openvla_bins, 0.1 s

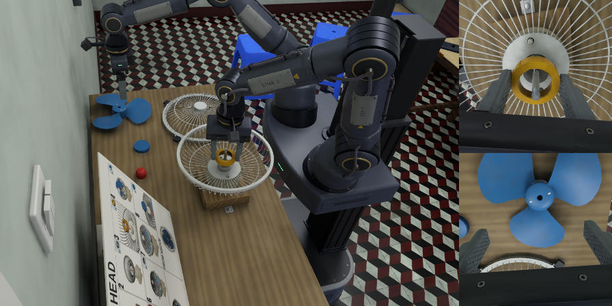R -347 -221 1250, -9 71 70, -28 -69 67, 110. L -10 6 1045, -9 71 70, -100 -6 -6, 54. Base. Camera 1678, 9 -71 -70

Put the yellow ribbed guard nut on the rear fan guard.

128 128 128 128 128 128 255 128 129 129 128 128 128 77 128 128 128
